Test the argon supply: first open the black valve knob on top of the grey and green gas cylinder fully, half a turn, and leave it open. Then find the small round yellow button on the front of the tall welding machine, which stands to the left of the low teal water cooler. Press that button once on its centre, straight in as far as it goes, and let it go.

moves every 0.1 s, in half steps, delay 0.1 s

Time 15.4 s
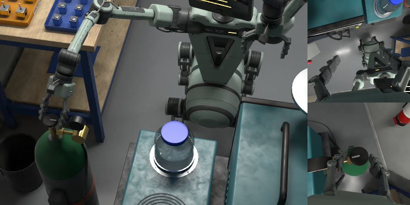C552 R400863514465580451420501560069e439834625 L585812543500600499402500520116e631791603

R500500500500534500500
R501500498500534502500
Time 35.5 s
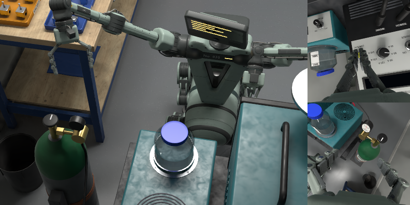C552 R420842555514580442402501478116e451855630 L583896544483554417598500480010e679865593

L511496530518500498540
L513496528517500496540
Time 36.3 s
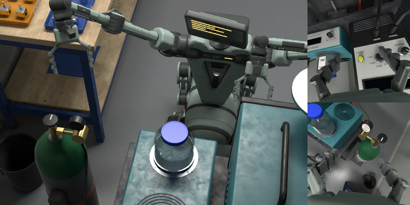C552 R420842555514580442402501478116e450855631 L587894555485571431598500480116e680865594

hold
hold
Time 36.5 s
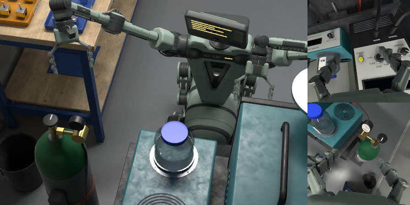C552 R420842555514580442402501478116e450855631 L587894555485571431598500480116e680865594

hold
hold
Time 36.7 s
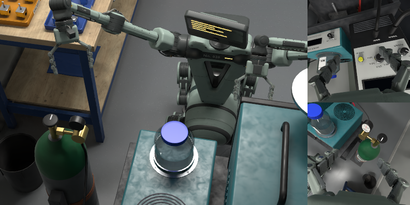C552 R420842555514580442402501478116e450855631 L587894555485571431598500480116e680865594

hold
hold
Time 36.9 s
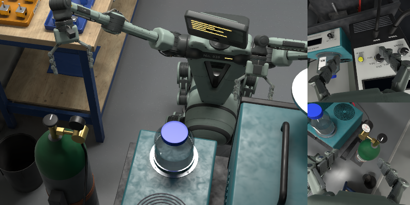C552 R420842555514580442402501478116e450855631 L587894555485571431598500480116e680865594

hold
hold
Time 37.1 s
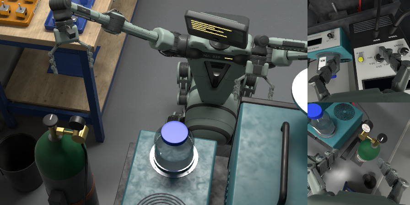C552 R420842555514580442402501478116e450855631 L587894555485571431598500480116e680865594

hold
hold
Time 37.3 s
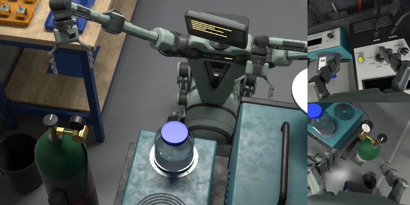C552 R420842555514580442402501478116e450855631 L587894555485571431598500480116e680865594

done
